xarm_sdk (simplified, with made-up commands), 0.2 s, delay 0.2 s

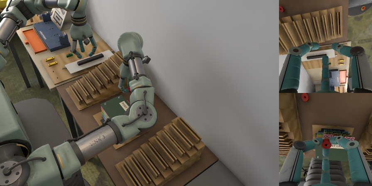R 541 24 156, 3 1 -100, -45 -89 -2, 20, tips 0 -16 146, 17 10 146, -15 10 146. L 447 257 233, 0 0 -100, -94 -33 0, 36, tips 0 26 146, 23 -13 146, -22 -13 147. Base. Camera 137 -542 870, 43 53 -73, 81 -58 5
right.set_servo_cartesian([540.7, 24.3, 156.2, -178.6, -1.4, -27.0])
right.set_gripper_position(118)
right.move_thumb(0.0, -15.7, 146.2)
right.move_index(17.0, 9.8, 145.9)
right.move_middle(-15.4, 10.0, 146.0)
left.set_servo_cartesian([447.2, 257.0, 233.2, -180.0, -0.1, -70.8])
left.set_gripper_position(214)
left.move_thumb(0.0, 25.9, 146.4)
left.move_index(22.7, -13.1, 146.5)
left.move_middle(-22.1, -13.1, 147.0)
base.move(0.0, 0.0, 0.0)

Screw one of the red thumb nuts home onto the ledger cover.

right.set_servo_cartesian([499.9, 48.9, 145.5, -180.1, -0.2, 25.0])
right.set_gripper_position(29)
right.move_thumb(0.0, -3.2, 139.6)
right.move_index(0.9, 0.2, 136.9)
right.move_middle(1.1, 1.2, 137.0)
left.set_servo_cartesian([447.0, 256.3, 233.9, -180.0, -0.1, -70.8])
left.move_thumb(0.0, 25.9, 146.3)
left.move_index(22.8, -13.1, 146.4)
left.move_middle(-22.1, -13.2, 146.9)
base.move(0.2, -0.1, 0.0)
